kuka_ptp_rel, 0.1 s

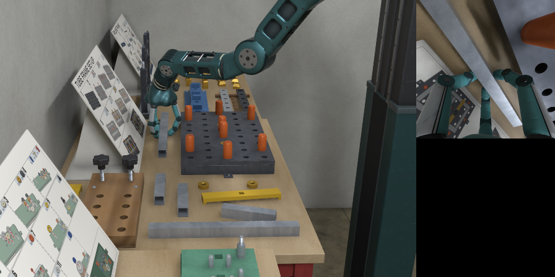R joints 31 28 57 -23 -51 -143, 502 -294 -21, 0 0 -100, -51 86 0, 33, tips 0 -24 153, 22 13 153, -21 12 153. Torso joints 777. Base. Camera 425 1305 599, -4 -93 -37, -100 4 1

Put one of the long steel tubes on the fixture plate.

PTP_REL {A1 -0.01, A2 0.13, A3 -0.31, A4 -0.06, A5 0.17, A6 0.10}
GRIP(17.4)
SET_thumb({thumb_x 0.0, thumb_y 4.8, thumb_z -2.5})
SET_index({index_x -8.1, index_y -3.7, index_z -3.2})
SET_middle({middle_x 6.9, middle_y -4.1, middle_z -3.4})
